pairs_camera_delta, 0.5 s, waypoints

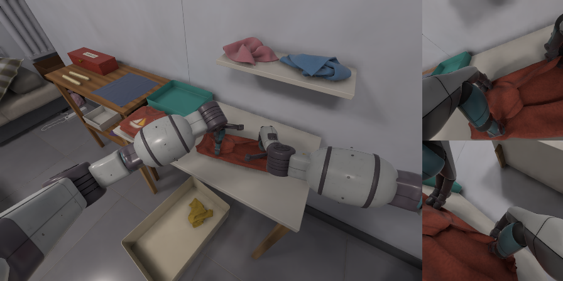R 231 15 804, 7 30 95, 15 -95 29, 0, tips 21 49 153, 29 69 155, 5 68 153. L 31 8 818, -1 73 68, -7 68 -73, 98, tips 21 1 153, 30 -117 154, 6 -119 155. Base. Head 12 48. Camera 1382, 0 -67 -74

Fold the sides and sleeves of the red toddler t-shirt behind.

R: position x=+0 y=+0 z=+0 rotation rx=-0.5 ry=+0.0 rz=+0.0 grip=+15 thumb thumb_x=+1 thumb_y=-10 thumb_z=+1 index index_x=+1 index_y=+6 index_z=+0 middle middle_x=+0 middle_y=+8 middle_z=+2 | L: position x=+0 y=+2 z=+1 rotation rx=-0.6 ry=+0.0 rz=+0.0 grip=-3 thumb thumb_x=+0 thumb_y=+0 thumb_z=+0 index index_x=+0 index_y=+2 index_z=+0 middle middle_x=+0 middle_y=+3 middle_z=+0 | base forward=+0 left=+0 turn_left=+0.0 | head pan=+0.0 tilt=+0.1
